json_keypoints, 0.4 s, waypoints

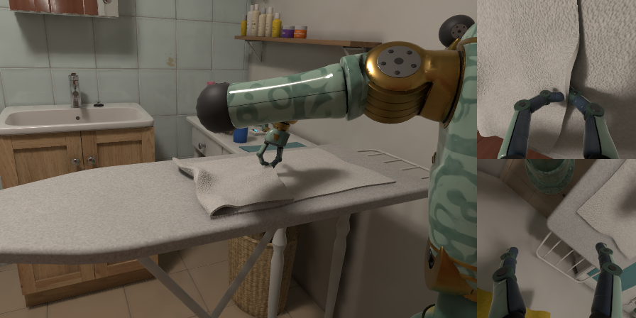R 352 45 1054, 0 0 -100, 0 100 0, 83, tips 0 -50 96, 0 49 97. L 230 404 905, -13 26 -96, 67 -69 -28, 0, tips 0 13 99, 0 4 86. Camera -543 208 1195, 89 31 -33, 34 -94 5
{"right": {"points": [352.7, 45.3, 1174.3, 352.5, -6.7, 1054.5, 352.4, 96.5, 1054.2], "thumb": [0.0, -49.5, 96.4], "index": [0.0, 49.0, 96.9]}, "left": {"points": [246.1, 372.8, 1019.7, 236.9, 397.6, 902.2, 223.6, 411.4, 907.8], "thumb": [0.0, 13.4, 99.0], "index": [0.0, 3.6, 85.6]}}

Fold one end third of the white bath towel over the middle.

{"right": {"points": [352.4, 45.2, 1174.4, 352.3, -6.7, 1054.5, 352.2, 96.5, 1054.3]}, "left": {"points": [247.3, 371.8, 1019.7, 238.3, 396.3, 902.2, 225.0, 410.2, 907.8], "thumb": [0.0, 13.4, 96.0], "index": [0.0, -7.4, 94.6]}}
